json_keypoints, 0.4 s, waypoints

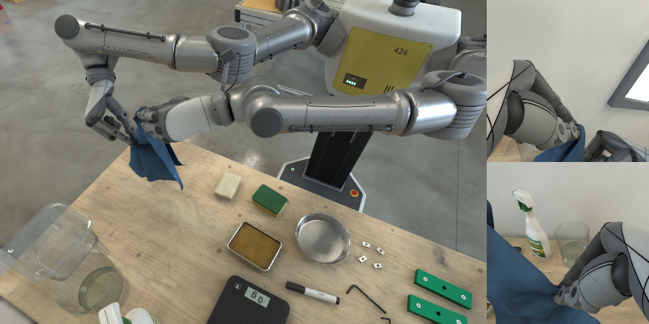R 674 -489 259, 2 67 -74, 100 -4 0, 0, tips 17 43 136, 18 56 136, 7 49 68, -11 46 60. L 675 -398 380, -6 -91 -41, -97 14 -18, 0, tips 18 -46 135, 18 -57 136, 7 -48 68, -11 -47 60. Camera 948 -49 759, -54 -26 -80, -44 90 1
{"right": {"points": [671.4, -568.9, 347.7, 664.1, -488.3, 258.6, 684.1, -489.0, 258.5], "thumb": [17.1, 42.5, 135.7], "index": [17.8, 56.5, 135.9], "middle": [7.1, 48.5, 67.9], "ring": [-10.9, 46.4, 60.2]}, "left": {"points": [681.9, -289.0, 428.7, 665.2, -397.1, 378.3, 684.7, -399.9, 381.8], "thumb": [17.8, -46.2, 134.7], "index": [17.7, -57.4, 136.2], "middle": [7.2, -48.5, 67.8], "ring": [-10.8, -47.0, 60.2]}}

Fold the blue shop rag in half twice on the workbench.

{"right": {"points": [671.8, -569.0, 347.9, 658.4, -488.0, 258.9, 690.1, -489.1, 258.9], "thumb": [15.1, 30.0, 134.0], "index": [15.7, 71.0, 135.1], "middle": [7.1, 47.1, 80.0], "ring": [-10.8, 43.7, 71.0]}, "left": {"points": [681.8, -289.0, 428.8, 665.1, -397.2, 378.7, 684.6, -400.0, 382.3], "thumb": [22.5, -80.8, 117.2], "index": [25.5, -22.1, 117.2], "middle": [7.2, -48.3, 67.8], "ring": [-10.8, -47.1, 60.2]}}
